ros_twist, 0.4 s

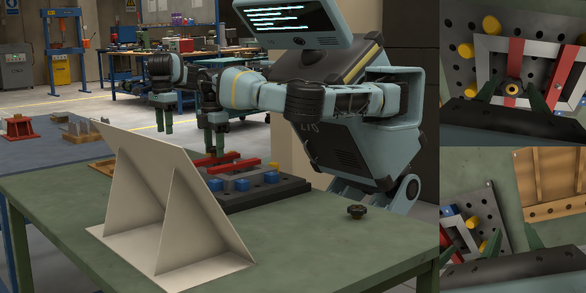R 538 -270 145, 0 0 -100, 1 -100 0, 46. L 497 -45 103, 0 -1 -100, 11 99 -1, 60. Base. Camera 1335 1242 465, -54 -81 -22, -83 56 -5

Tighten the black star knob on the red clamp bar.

right_twist: {linear: {x: 0.000, y: 0.000, z: 0.000}, angular: {x: 0.00, y: 0.00, z: 0.00}}
right_gripper: {position: 0.046}
left_twist: {linear: {x: -0.002, y: 0.000, z: 0.001}, angular: {x: 0.00, y: 0.01, z: 1.99}}
left_gripper: {position: 0.060}
cmd_vel: {linear: {x: 0.000, y: 0.000}, angular: {z: 0.000}}
